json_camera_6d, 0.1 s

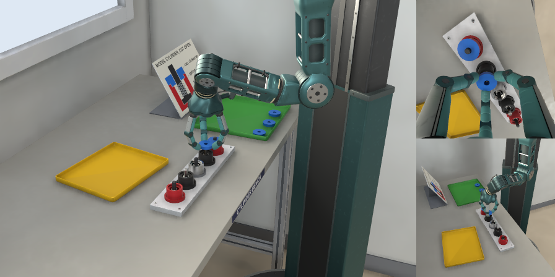R -7 11 1510, 0 90 45, 13 44 -89, 33, tips 0 -23 151, 23 13 152, -21 12 152. Base. Camera 1576, 1 -90 -45
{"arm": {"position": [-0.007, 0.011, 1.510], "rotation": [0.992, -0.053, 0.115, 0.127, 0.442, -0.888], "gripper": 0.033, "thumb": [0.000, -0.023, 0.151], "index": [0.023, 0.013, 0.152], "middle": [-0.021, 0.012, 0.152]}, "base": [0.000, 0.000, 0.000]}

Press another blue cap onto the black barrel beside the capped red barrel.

{"arm": {"position": [-0.008, 0.022, 1.515], "rotation": [0.992, -0.053, 0.116, 0.128, 0.442, -0.888], "gripper": 0.018, "thumb": [0.000, -0.005, 0.143], "index": [-0.005, -0.001, 0.136], "middle": [0.006, 0.000, 0.137]}, "base": [0.000, 0.000, 0.000]}
